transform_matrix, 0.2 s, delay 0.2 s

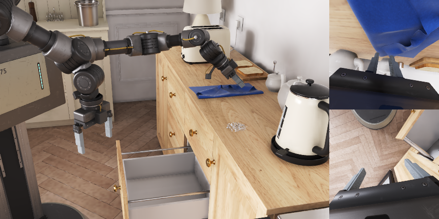R 457 13 914, 0 0 -100, 0 100 0, 110. L 630 759 907, 60 36 -71, -52 85 0, 29. Camera 1155 -629 1462, -51 75 -43, 83 56 0
right matrix: -1.000 0.000 0.000 0.457 0.000 1.000 -0.002 0.013 0.000 -0.002 -1.000 0.914; gripper: 0.110
left matrix: -0.607 -0.519 0.602 0.630 -0.371 0.855 0.364 0.759 -0.703 -0.002 -0.711 0.907; gripper: 0.029

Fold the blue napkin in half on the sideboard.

right matrix: -1.000 0.001 0.001 0.457 0.001 1.000 -0.001 0.012 -0.001 -0.001 -1.000 0.913
left matrix: -0.609 -0.484 0.629 0.635 -0.337 0.875 0.347 0.768 -0.718 0.000 -0.696 0.883
